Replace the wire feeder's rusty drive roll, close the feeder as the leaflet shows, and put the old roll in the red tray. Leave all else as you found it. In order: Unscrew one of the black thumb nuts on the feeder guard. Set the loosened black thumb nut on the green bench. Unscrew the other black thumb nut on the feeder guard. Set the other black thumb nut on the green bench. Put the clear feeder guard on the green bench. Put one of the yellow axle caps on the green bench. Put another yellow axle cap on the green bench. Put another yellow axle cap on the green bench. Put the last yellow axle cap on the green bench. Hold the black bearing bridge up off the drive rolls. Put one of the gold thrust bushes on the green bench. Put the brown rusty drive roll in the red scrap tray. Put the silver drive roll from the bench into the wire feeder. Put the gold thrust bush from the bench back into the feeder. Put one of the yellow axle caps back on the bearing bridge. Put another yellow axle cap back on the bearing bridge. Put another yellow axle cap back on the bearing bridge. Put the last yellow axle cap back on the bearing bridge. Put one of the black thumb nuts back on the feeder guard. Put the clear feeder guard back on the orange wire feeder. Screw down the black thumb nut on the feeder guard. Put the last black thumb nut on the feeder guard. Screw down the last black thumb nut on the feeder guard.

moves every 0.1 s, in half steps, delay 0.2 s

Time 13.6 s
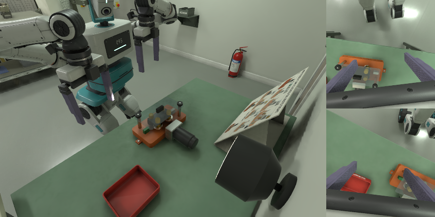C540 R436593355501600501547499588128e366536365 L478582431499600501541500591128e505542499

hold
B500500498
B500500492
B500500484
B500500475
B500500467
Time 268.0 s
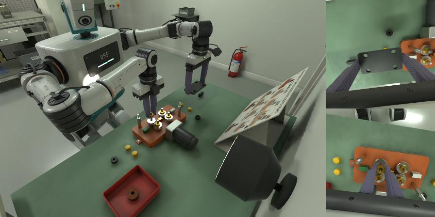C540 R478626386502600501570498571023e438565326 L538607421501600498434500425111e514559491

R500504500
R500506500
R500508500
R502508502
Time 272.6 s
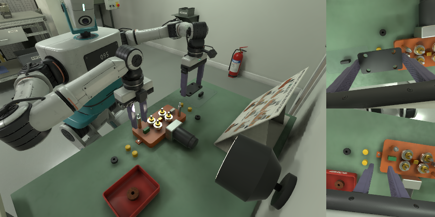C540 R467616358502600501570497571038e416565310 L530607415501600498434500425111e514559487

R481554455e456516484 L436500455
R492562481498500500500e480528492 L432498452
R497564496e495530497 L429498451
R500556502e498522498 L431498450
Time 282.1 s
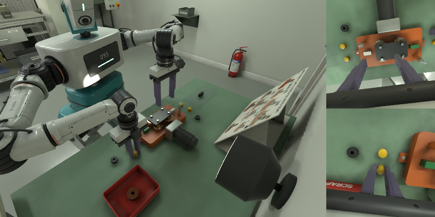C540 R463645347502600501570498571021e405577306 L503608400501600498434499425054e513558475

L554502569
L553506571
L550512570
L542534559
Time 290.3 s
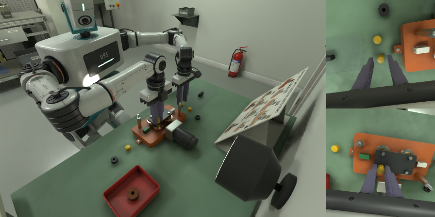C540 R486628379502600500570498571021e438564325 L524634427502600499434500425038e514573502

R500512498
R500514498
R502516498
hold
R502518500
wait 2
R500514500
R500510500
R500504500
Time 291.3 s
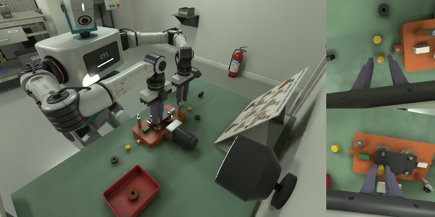C540 R486628379502600500570498571021e438565325 L524634427502600499434500425038e514573502

R502500498
R502498500
R502496500
hold
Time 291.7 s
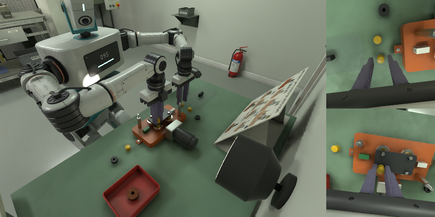C540 R486628379501600501570499571021e438565325 L524634427501600499434500425038e514573502

R502494500
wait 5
R500500500
hold
hold
hold
R500500500500500500517 L500504500
L500508500
L498514500
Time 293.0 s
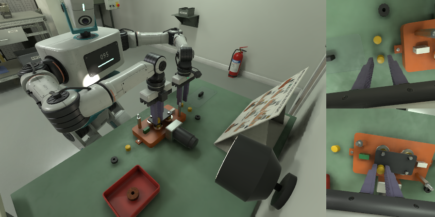C540 R486628379502600501570498571021e438565325 L524634427501600499434500425038e514573502

L498518502
L498520502
R500498500 L498516500
R500492500 L500510500
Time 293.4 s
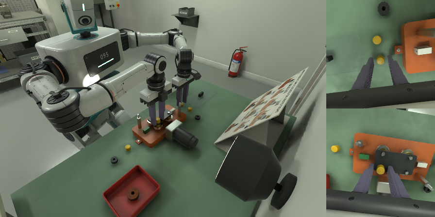C540 R486628379502600501570498571038e438565325 L524637428502600499434500425038e514574502

R500482500 L500506500
R500472500
R500464500
R498454498
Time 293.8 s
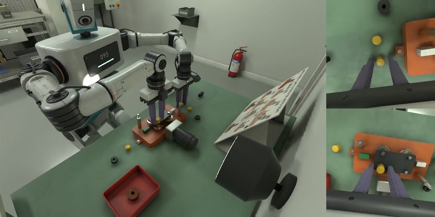C540 R486625379502600501570498571038e438563326 L524639427501600499434500425038e514575502

R490450492
R469464476
R447486459
R435500452
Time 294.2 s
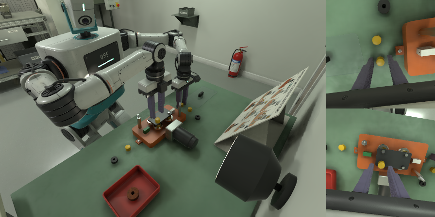C540 R484615377502600501570498571038e435559324 L524639428501600499434500425038e514575502

R431506448
R428508447
R428512447
R433526452
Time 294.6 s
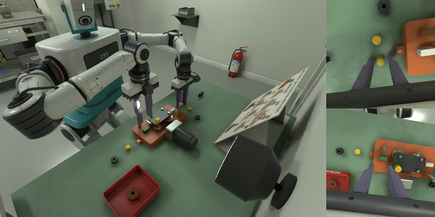C540 R470615366503600501570498571038e420561312 L524639428501600499434500425038e514575502

R443544458e431518473
R464558474
R484566489
R495562497
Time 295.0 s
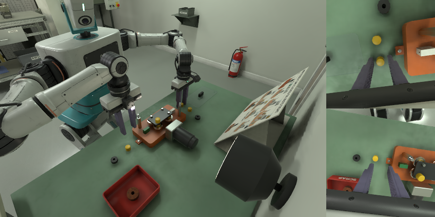C540 R456622356502600501570498571038e405566306 L524639428501600499434500425038e514575502

R500554498
R500542500
R500530500
R500518500
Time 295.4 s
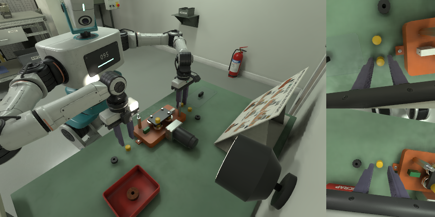C540 R455635355501600501570499571038e404571305 L524639428501600499434500425038e514575502

R500510500
hold
R500500500
hold
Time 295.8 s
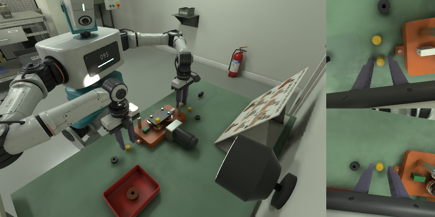C540 R455639355502600501570499571038e404572305 L524639428501600499434500425038e514575502

hold
L500500500500500500462
hold
hold
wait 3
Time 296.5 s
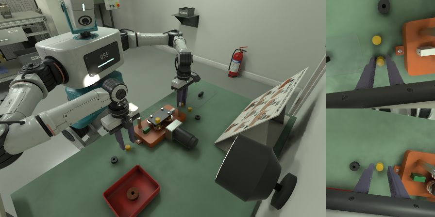C540 R455639355502600501570498571038e404572305 L524639428501600499434500425021e514575502

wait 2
L500494500
L500486502
L500472500
L500462498
L498450498
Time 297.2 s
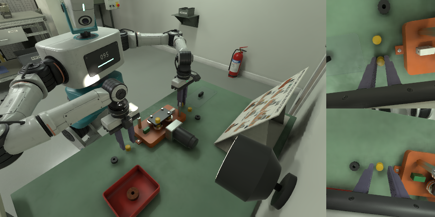C540 R455639355502600501570498571038e404572305 L524637428502600499434500425021e514574502

L500440498
L497426496
L495418493
L477424476
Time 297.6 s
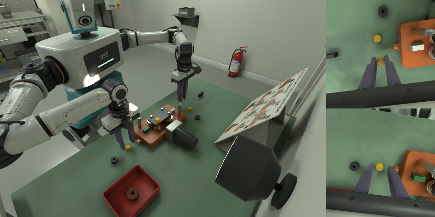C540 R455639355502600501570498571038e404572305 L524625427502600498434500425021e514568501

L457440456
L443464440
L435484431
L434492432
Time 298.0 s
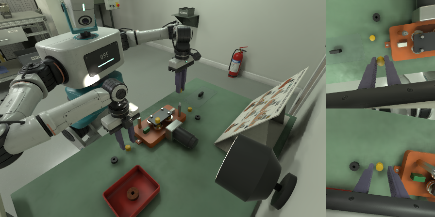C540 R455639355502600501570499571038e404572305 L517609420502600499434500425021e514561491

L434494435e492484430
L441502440e490486439
L452514450
L470530469
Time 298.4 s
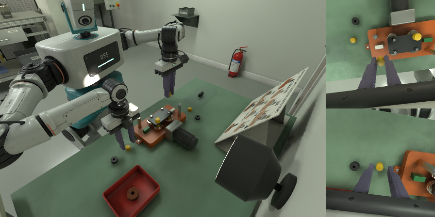C540 R455639355502600500570499571038e404572305 L502608405502600499434501425021e513558475

L487542486
L497542496
L502532500
L504518501
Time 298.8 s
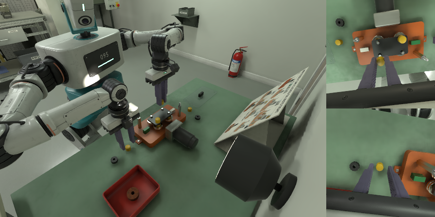C540 R455639355502600500570499571038e404572305 L497615399502600499434500425021e513562471

L502510502
L500504500
hold
hold
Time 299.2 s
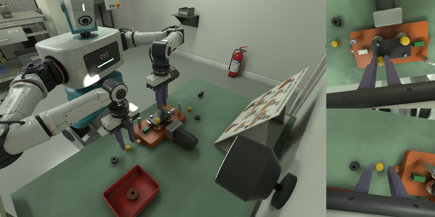C540 R455639355502600501570498571038e404572305 L497619400501600499434500425021e513563472

L502498500
L504498499
L504500499
hold
L500502500
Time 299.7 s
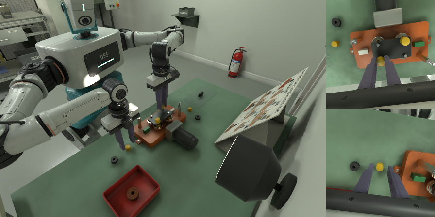C540 R455639355502600501570498571038e404572305 L498619399501600499434500425021e513563472

L500504498
hold
L500502500
L500502500
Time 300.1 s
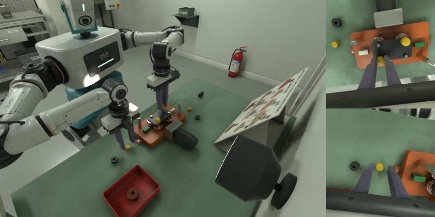C540 R455639355502600501570498571038e404572305 L498619399501600499434500425021e513563471

L500504500
L500504500
L500504500
L500504500
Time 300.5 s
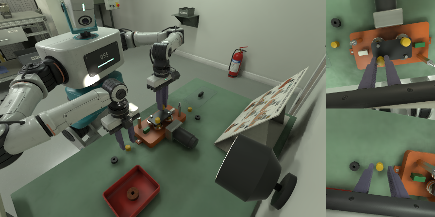C540 R455639355502600501570498571038e404572305 L498620399501600499434500425021e513564471

L500506500
L500506500
L500504500
L500504500
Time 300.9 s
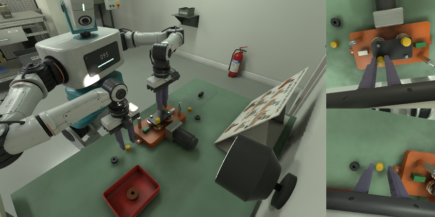C540 R455639355502600501570498571038e404572305 L498621399501600499434500425021e513564472

L500504500
L500504500
L500504500
L500504500
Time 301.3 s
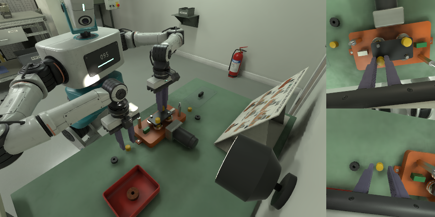C540 R455639355502600501570498571038e404572305 L498621399501600499434500425021e513565472

L500504500
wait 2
L500506500
L500508500
L500510500
L500512500
L500514500
L502514498
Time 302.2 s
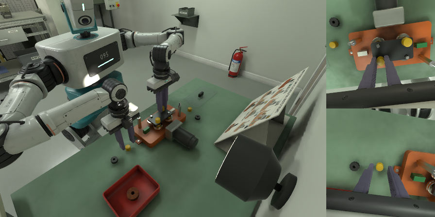C540 R455639355502600500570498571038e404572305 L498622400502600499434500425021e513565472

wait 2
L500510498
L500506498
L500502498
L500498498
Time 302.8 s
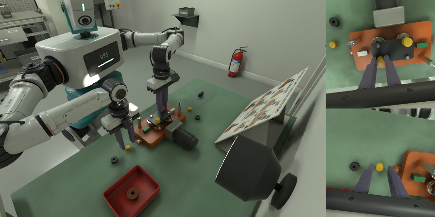C540 R455639355502600501570498571038e404572305 L498622400502600499434500425021e513565472

hold
L500496500
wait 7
L500500500
hold
hold
hold
R498506498 L500500500500500500517
R498510498
R498516498
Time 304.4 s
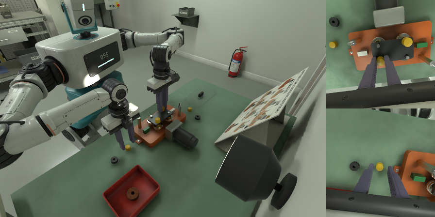C540 R455639355502600501570498571038e403573305 L498622400501600499434500425021e513565472

R498520498
R498520498
R500516498 L500498500
R500512500 L500490500
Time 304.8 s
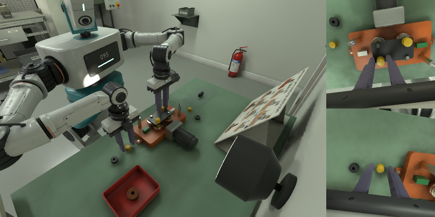C540 R454643355501600501570499571038e403574305 L498622399501600499434500425038e513565472

R500506500 L500480498
R500502500 L500470498
L502464500
L505454503
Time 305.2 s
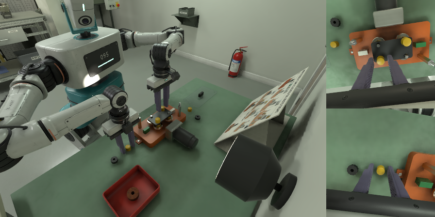C540 R454645355502600501570498571038e403575305 L498619399501600499434500425038e513563471

L514450507
L538466519
L563488532
L577502538
